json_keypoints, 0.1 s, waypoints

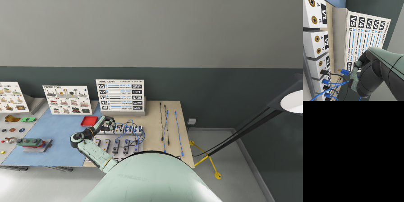R 507 280 172, 23 -83 -51, 97 22 9, 0, tips 23 48 128, 25 62 131, 8 54 76, -13 52 67. Base. Head 0 49. Camera 108 1 903, 66 0 -75, 0 -100 0
{"arm": {"points": [478.8, 378.9, 233.9, 497.2, 277.7, 171.3, 516.6, 282.1, 173.0], "thumb": [22.8, 47.5, 128.5], "index": [25.2, 61.7, 131.1], "middle": [8.1, 53.7, 75.6], "ring": [-13.4, 52.2, 66.9]}, "base": [0.0, 0.0, 0.000], "head": [0.001, 0.851]}

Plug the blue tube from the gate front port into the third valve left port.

{"arm": {"points": [480.2, 389.5, 222.5, 498.1, 284.7, 165.9, 517.9, 289.6, 166.8], "thumb": [25.8, 69.0, 114.5], "index": [30.4, 39.7, 114.2], "middle": [8.1, 53.8, 75.5], "ring": [-13.4, 51.9, 66.2]}, "base": [-0.7, 0.0, -0.001]}
